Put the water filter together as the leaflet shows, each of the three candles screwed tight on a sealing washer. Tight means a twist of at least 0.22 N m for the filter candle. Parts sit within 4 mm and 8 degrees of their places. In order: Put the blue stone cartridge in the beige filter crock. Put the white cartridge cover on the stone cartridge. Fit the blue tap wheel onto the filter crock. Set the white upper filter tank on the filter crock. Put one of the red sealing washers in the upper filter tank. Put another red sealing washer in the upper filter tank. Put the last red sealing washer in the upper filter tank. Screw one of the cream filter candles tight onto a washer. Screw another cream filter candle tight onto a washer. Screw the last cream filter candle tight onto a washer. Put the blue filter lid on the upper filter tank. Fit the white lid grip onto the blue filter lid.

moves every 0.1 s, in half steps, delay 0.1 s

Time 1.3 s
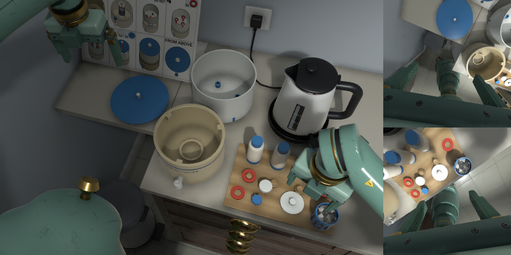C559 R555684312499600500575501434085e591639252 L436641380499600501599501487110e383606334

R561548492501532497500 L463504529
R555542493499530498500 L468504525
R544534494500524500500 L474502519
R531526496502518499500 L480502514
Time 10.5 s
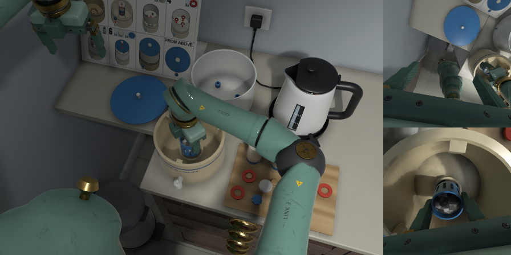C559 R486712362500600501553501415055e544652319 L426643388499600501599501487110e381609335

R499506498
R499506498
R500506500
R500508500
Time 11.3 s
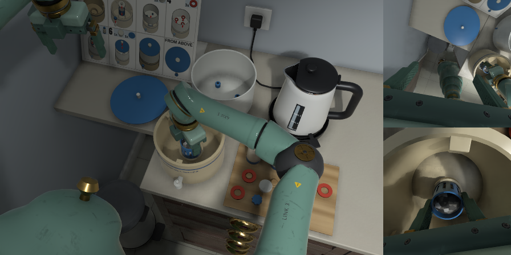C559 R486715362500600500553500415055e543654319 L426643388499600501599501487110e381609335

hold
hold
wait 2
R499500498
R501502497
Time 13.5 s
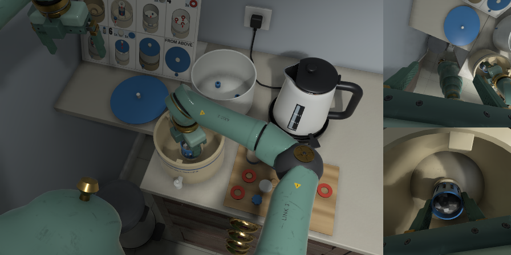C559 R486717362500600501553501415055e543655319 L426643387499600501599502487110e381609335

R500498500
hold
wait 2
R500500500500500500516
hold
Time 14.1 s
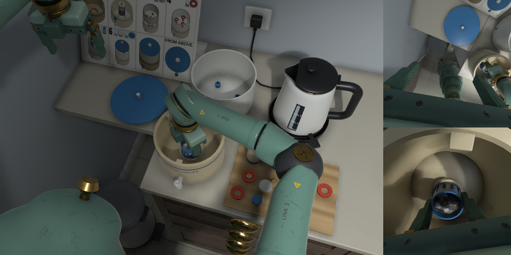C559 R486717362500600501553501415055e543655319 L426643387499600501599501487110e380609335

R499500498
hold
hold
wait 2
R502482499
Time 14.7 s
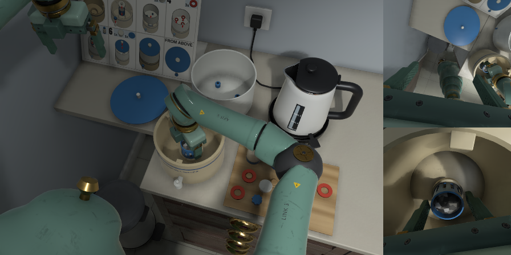C559 R486717362500600501553500415071e543655319 L426643387499600501599501487110e381609335

R502460499
R499432498
R501414497
R503404496
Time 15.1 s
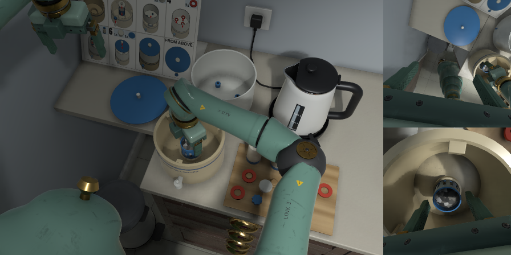C559 R486709362500600501553500415071e544650319 L426643388499600501599501487110e381609335

R510408488500500500493
R534430474
R560458459498500501492e562484467
R576480450
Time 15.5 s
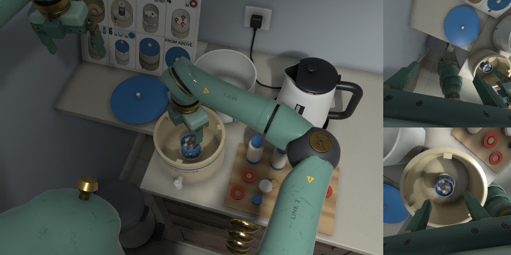C559 R489691359500600501553501415064e548639318 L426643388499600501599501487110e381609335

R583494446500500500494
R583504446
R582508449497500499497
R581514451497500499500
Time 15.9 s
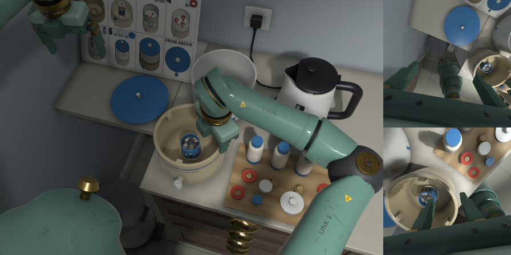C559 R506689348499600502553502415050e565639306 L426643387499600501599501487110e380609335

R584518452
R584522452
R582522453500500500496
R580526454
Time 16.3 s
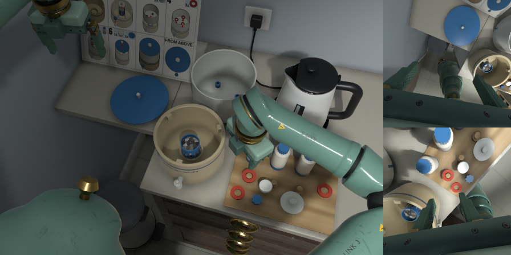C559 R523692338499600501553501415047e579640291 L426643387499600501599501487110e380608335

R580528454
R581528456497500499500
R579530457497500499497
R572542460499500498507
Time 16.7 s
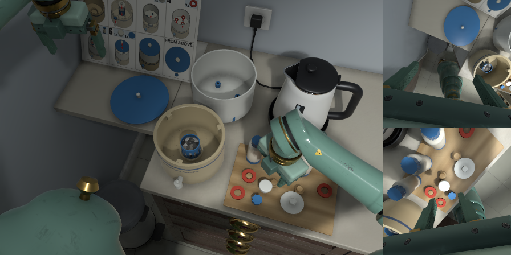C559 R541698328499600501553501415043e587642273 L426643387499600501599501487110e380608335

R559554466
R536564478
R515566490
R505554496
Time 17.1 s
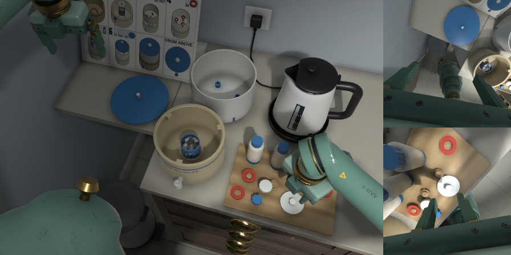C559 R553709322500600501553501415040e591644260 L426643387499600501599501487110e380608335

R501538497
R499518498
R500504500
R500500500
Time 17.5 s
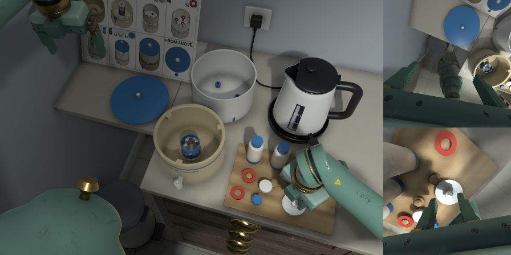C559 R554718321500600501553501415040e590647260 L426643387499600501599501487110e380608335

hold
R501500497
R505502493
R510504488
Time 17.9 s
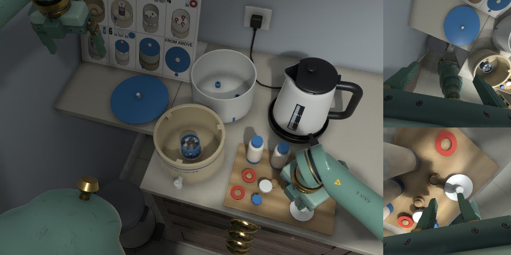C559 R554718321500600501553501415040e590647260 L426643387499600501599501487110e380608335

R518508482
R523512480
R521520483500502500500
R514526488
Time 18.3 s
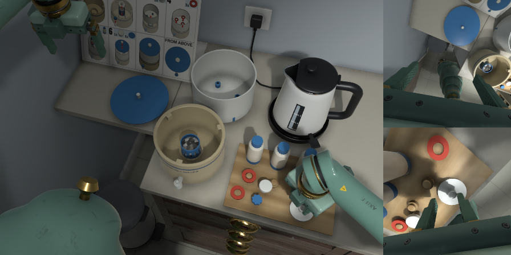C559 R558720318500600501553501415040e591646256 L426643387499600501599501487110e381608335

R505522493
R501514497
hold
hold
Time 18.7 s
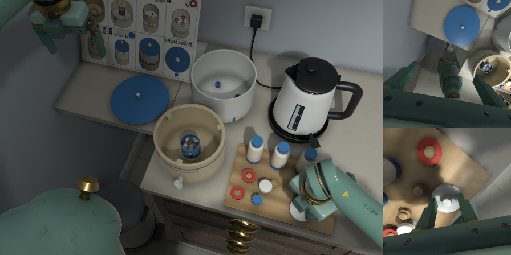C559 R559725316500600501552500415040e591647255 L426643387499600501599501487110e380608335

R500502500
hold
R500502500500500500487
R500500500
hold
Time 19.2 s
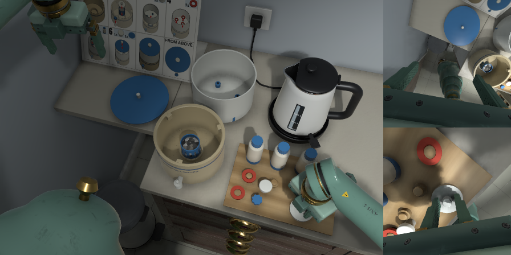C559 R559725316500600501552501415027e591647255 L426643387499600501599501487110e380608335

R500498500500500500473
hold
hold
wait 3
R499480498
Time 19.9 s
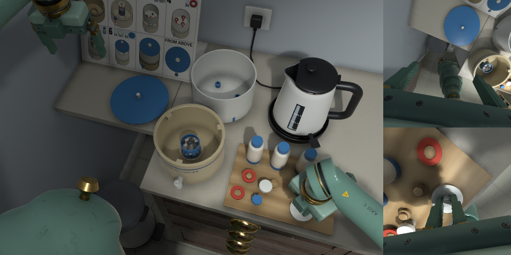C559 R559725316500600501552501415017e591647255 L426643387499600501599501487110e380608335

R497456499
R496432500500498500500
R489416505
R469418518
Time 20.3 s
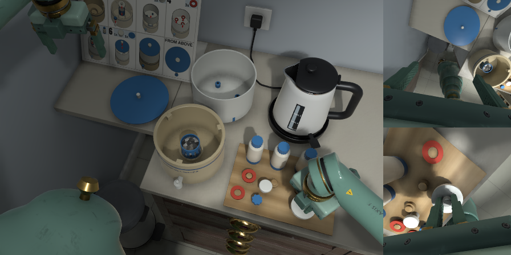C559 R559716316500600501553501415017e591645253 L426643387499600501599502487110e380608335

R448430530
R434444539
R427454542
R425458543
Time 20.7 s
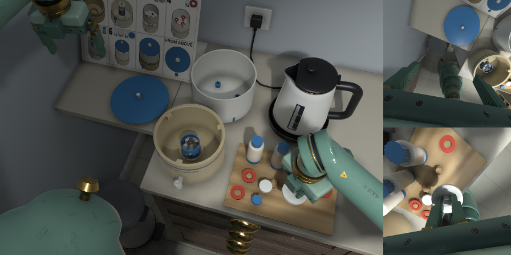C559 R549701322500600501553501415017e590643263 L426643387499600501599502487110e380608335

R425458543
R425458543
R424458544
R422464545
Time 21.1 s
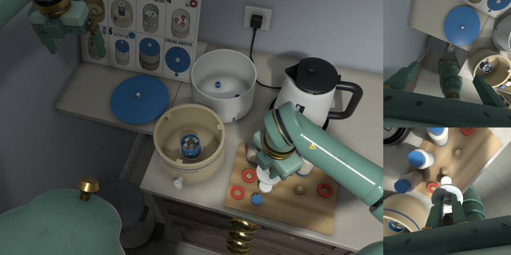C559 R533692332500600500553500415017e584642281 L426643387499600501599502487110e381608335

R420474546
R421486548
R419496549
R417498549
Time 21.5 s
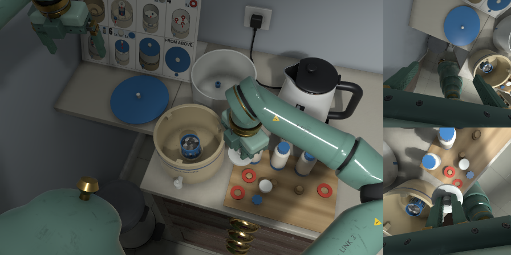C559 R517686342500600500553500415017e573639298 L426643387499600501599502487110e380608335

R418496551
R419498553
R419504553
R427524547
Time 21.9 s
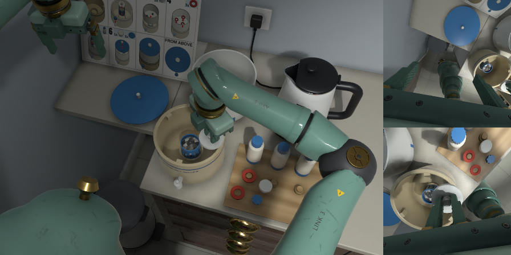C559 R499686353500600500553500415017e557638312 L426643387499600501599502487110e380608335

R441544538
R466562521
R488568508
R500558500
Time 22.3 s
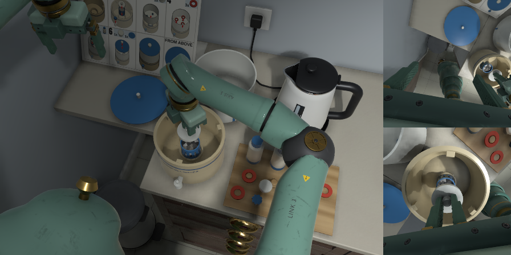C559 R486694362500600500553500415017e544642320 L426643388499600501599501487110e380608335

R501540497
R501520497
hold
hold
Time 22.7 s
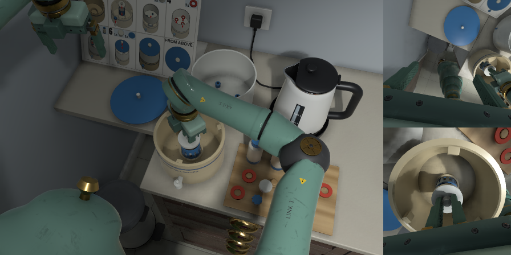C559 R486703362500600501553501415017e544647319 L426643388499600501599501487110e380608335

hold
hold
R501508502
R501516502
R500520500
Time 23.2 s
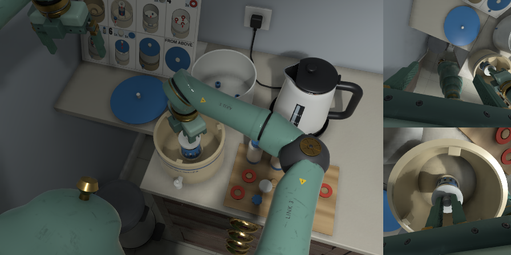C559 R486705362500600501553501415017e544648319 L426643387499600501599501487110e380608335

R500518500
R500510500
hold
hold
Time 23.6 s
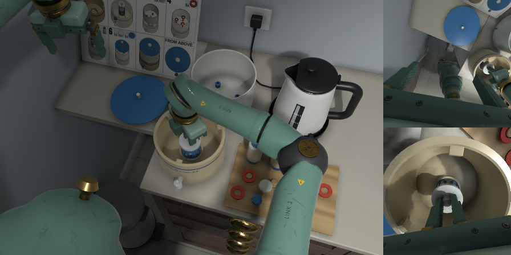C559 R486708362500600501553501415017e544650319 L426643387499600501599501487110e380608335

hold
R499502498
R498504496
R498504496
hold
R501502497
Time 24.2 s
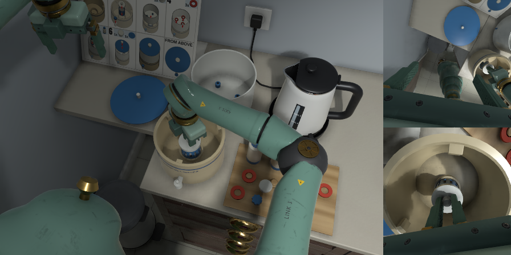C559 R486708362500600501553501415017e544650319 L426643388499600501599501487110e380608335

R499504498
R499504498
R500504500
R499506498
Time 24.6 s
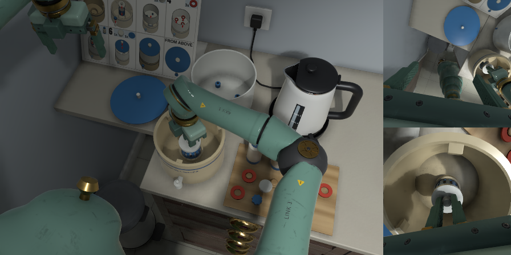C559 R486709362500600501553501415017e544651319 L426643387499600501599501487110e380608335

R499506498
R500502500
R500502500
R499502498
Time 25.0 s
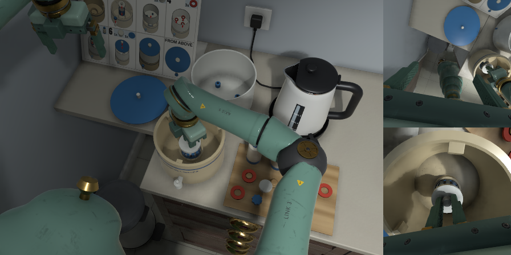C559 R486710362500600501553501415017e544651319 L426643387499600501599501487110e380608335

R501504497
R499506498
R499508498
R499498498
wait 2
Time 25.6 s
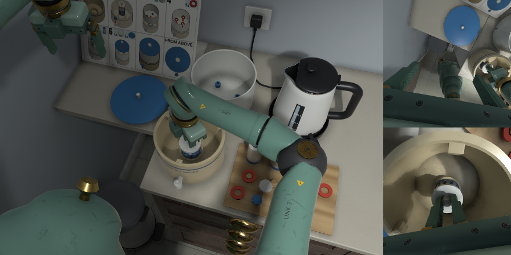C559 R486710362500600501553501415017e544651319 L426643388499600501599501487110e380609335

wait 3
R499500498
hold
R499502498
R499504498
R499506498
R499508498
R499510498
R499512498
hold
R500500500
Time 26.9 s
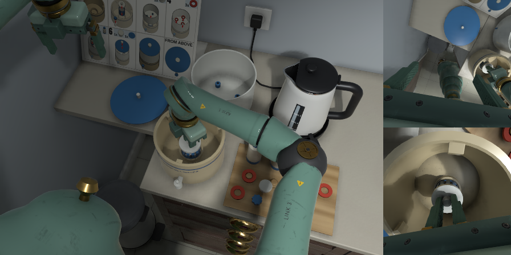C559 R486710362500600501553501415017e544651319 L426643387499600501599502487110e381608335

R499500498
hold
R499500498
hold
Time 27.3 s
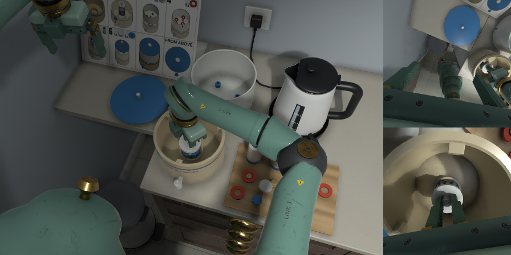C559 R486710362500600501553501415017e544651319 L426643387499600501599501487110e380609335

hold
R499500498500500500518
hold
hold
hold
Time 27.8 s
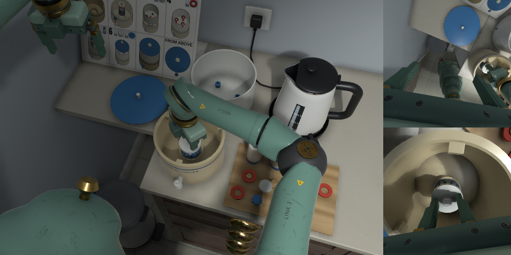C559 R486710362500600501553501415035e544651319 L426643387499600501599501487110e380608335

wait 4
R501500497
hold
hold
R500482500
R500458500500498500500
R501430502
R505414497500496500505
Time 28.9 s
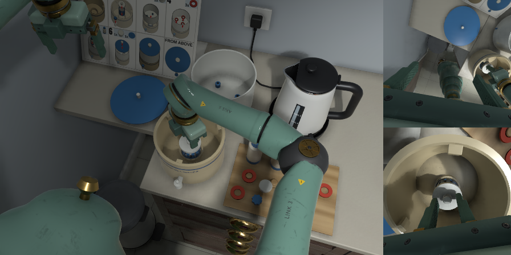C559 R486706362500600501554501416035e545648319 L426643388499600501599501487110e380608335

R519416484500492500500
R536434469500486500500
R553462454498482501500
R565486441497480499500
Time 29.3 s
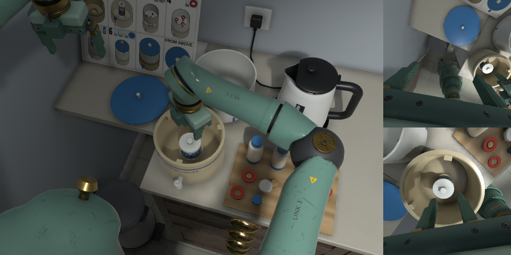C559 R490690359500600501559501419040e549638317 L426643388499600501599501487110e380608335

R571498436499478498500e574504450
R570502434500478500504
R568510435498478501500
R568518438497476499500
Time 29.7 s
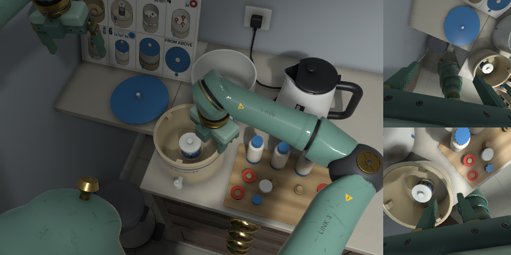C559 R504688346499600502571502429040e565637306 L426643388499600501599501487110e381609335

R568528440497476499500
R567536441497476499500
R566540443499476498500
R565542446499476498500
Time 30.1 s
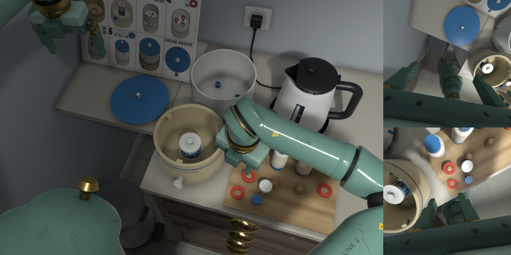C559 R519693333499600501582501443044e578639291 L426643387499600501599501487110e380609335

R553556454498480501500
R537570466500486500500
R518574482
R505568496499498498500
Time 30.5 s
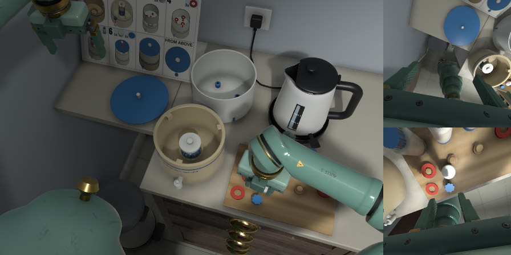C559 R530706323499600501590501456044e586644277 L426643387499600501599501487110e380609335

R500552500
R500534500
R500516500
hold
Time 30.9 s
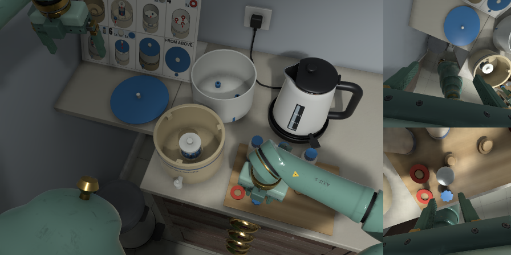C559 R531717323500600500590500457044e585648277 L426643388499600501599501487110e381609335

hold
hold
R500512500
R499526498
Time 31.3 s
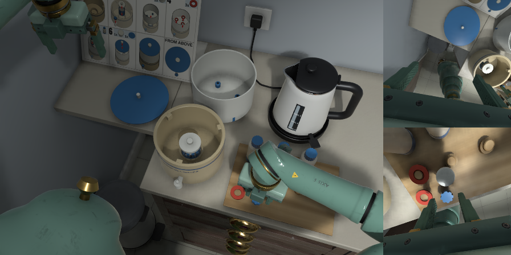C559 R531718323500600500590500457044e585649278 L426643387499600501599501487110e380609335

R499530498
R501526497
R499516498
hold
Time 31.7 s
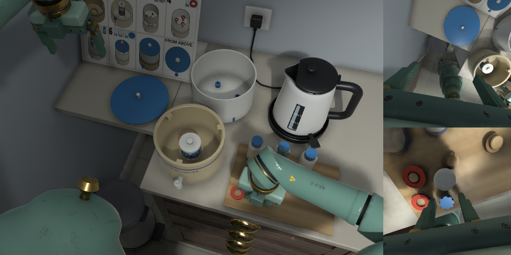C559 R531724323500600500590500457044e585651278 L426643387499600501599501487110e381609335

hold
hold
R499498498500500500460
R501498497500500500460
R502498499500500500463
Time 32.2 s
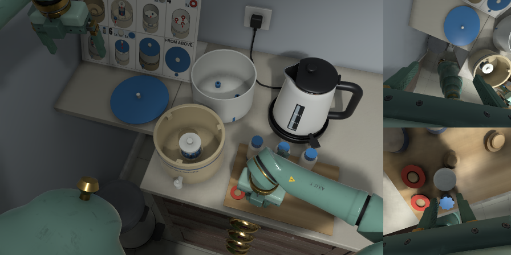C559 R531725323500600500590500456027e585651278 L426643387499600501599501487110e381609335

R500500500
hold
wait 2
R500480500
R499460498
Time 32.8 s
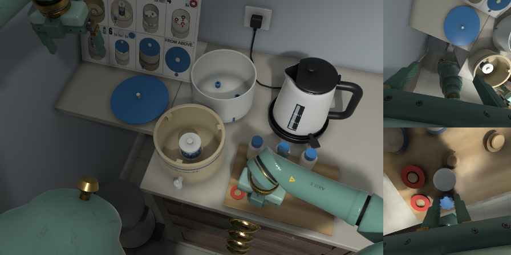C559 R531725323500600500590500456027e585651278 L426643387499600501599501487110e381609335

R490442498
R476432501500498500500
R453438505500494500500
R435452508500492500500
